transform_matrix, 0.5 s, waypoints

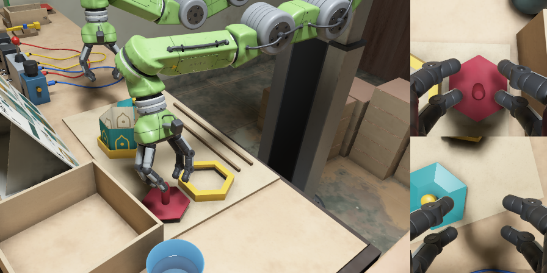R 595 -221 144, 5 16 -99, 94 -33 -1, 48, tips 18 -32 147, 18 32 147, -18 32 147, -18 -32 146. L 663 225 107, 0 43 -90, 100 0 0, 36, tips 19 26 146, 18 -26 147, -18 -25 147, -18 26 146. Base. Camera 986 700 634, -53 -61 -58, -78 62 7
right matrix: 0.327 0.944 0.051 0.595 0.930 -0.331 0.163 -0.221 0.171 -0.006 -0.985 0.144; gripper: 0.048; thumb: 0.018 -0.032 0.147; index: 0.018 0.032 0.147; middle: -0.018 0.032 0.147; ring: -0.018 -0.032 0.146
left matrix: -0.001 1.000 0.002 0.663 0.905 0.000 0.426 0.225 0.426 0.002 -0.905 0.107; gripper: 0.036; thumb: 0.019 0.026 0.146; index: 0.018 -0.026 0.147; middle: -0.018 -0.025 0.147; ring: -0.018 0.026 0.146
base: 0.000 0.000 0.000

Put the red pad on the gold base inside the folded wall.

left matrix: -0.004 1.000 0.004 0.665 0.906 0.002 0.423 0.225 0.423 0.005 -0.906 0.089; gripper: 0.026; thumb: 0.018 0.021 0.147; index: 0.018 -0.019 0.147; middle: -0.018 -0.018 0.147; ring: -0.018 0.020 0.147
